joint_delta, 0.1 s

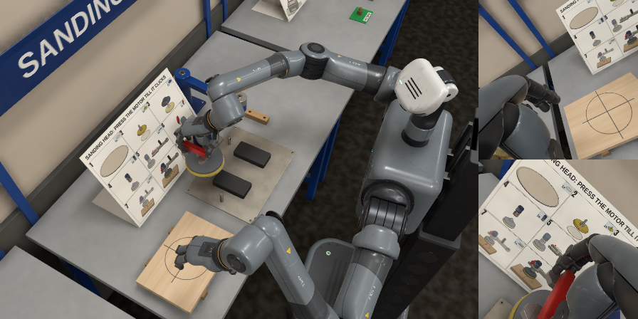R joints 94 23 -63 66 -122 84 -118, 623 118 1047, 1 0 -100, 100 -3 1, 69, tips 17 2 124, 27 83 125, 6 94 124, -16 84 121. L joints -2 67 46 123 81 -103 19, 419 463 1127, -1 -7 -100, -100 0 1, 96, tips 17 11 122, 29 -105 124, 6 -105 125, -18 -104 121. Torso joints 605. Base. Camera 193 858 2119, 22 -56 -80, -93 -37 1

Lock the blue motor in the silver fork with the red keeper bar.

R496500497502498497502485t499507500i501501500m500494500r500499500 L501502453403530562465494t500497501i500503501m500503500r500502500 T501 B500500500
